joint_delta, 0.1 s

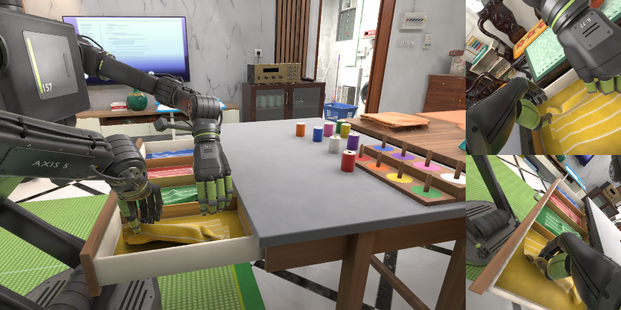R joints 75 65 -109 116 105 -42 -65, 314 -191 700, 0 0 -100, -16 99 0, 0, tips 16 41 122, 21 56 125, 4 56 124, -12 54 122, -28 55 109. L joints 66 1 -81 70 75 -53 -17, 464 -166 738, 0 0 -100, -16 99 0, 28, tips 15 -25 124, 21 -68 125, 4 -68 125, -13 -69 122, -28 -71 109. Torso joints 311. Base. Camera 521 -692 1041, 1 94 -33, 100 -2 -2

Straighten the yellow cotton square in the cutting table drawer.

R499502501497503498495500t501507498i500496499m500498499r500499500l500499500 L499499499499499502497501t500500500i500500500m500500500r500500500l500500500 B500500500
